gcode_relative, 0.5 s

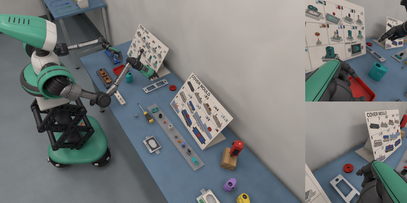R 681 -210 137, 47 22 -86, 42 -91 0, 57, tips 15 -3 125, 15 94 127, 6 44 74, -10 40 66, -21 39 60. L 533 104 94, -28 -74 -61, -94 35 1, 30, tips 15 -16 124, 15 -78 125, 6 -43 74, -10 -40 66, -21 -39 60. Base. Camera 63 -1198 1237, 34 54 -77, 85 -52 1

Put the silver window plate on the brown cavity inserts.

T1 G91 G1 X1.8 Y0.0 Z-26.2 A-2.0 B4.7 C-15.9 S56.3
T1 M100 (thumb) 0.3 0.4 -0.3
T1 M100 (index) 0.1 -3.4 0.7
T1 M100 (middle) 0.0 -1.1 0.0
T1 M100 (ring) -0.9 -0.1 0.8
T1 M100 (little) -0.2 1.1 0.0
T2 G91 G1 X0.0 Y0.0 Z0.0 A0.0 B0.0 C0.0 S29.9
